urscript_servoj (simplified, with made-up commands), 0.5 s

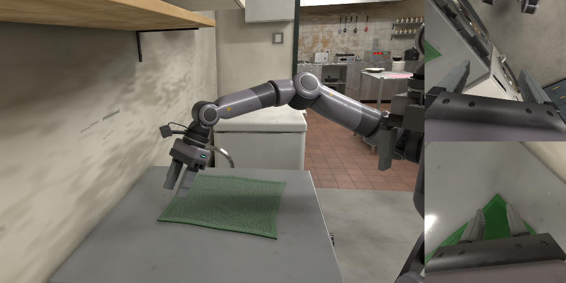R joints -48 139 18 53 -36 53 -22, 609 -527 80, 48 -3 -88, 10 -99 9, 43. L joints 136 -12 -105 52 -40 101 -118, 397 -69 220, 0 0 -100, 0 100 0, 94. Torso joints 227. Camera 932 122 434, -54 -79 -31, -82 58 -4
right: servoj([-0.8451, 2.4191, 0.3102, 0.9205, -0.6224, 0.9195, -0.3859])
right: rq_move(137)
left: servoj([2.3702, -0.2013, -1.8294, 0.9027, -0.7067, 1.7568, -2.0581])
left: rq_move(0)
set_torso([0.227])

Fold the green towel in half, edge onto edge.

right: servoj([-0.9752, 2.4425, 0.3350, 0.8033, -0.5459, 0.8723, -0.2545])
left: servoj([2.3693, -0.2020, -1.8297, 0.9009, -0.7066, 1.7579, -2.0588])
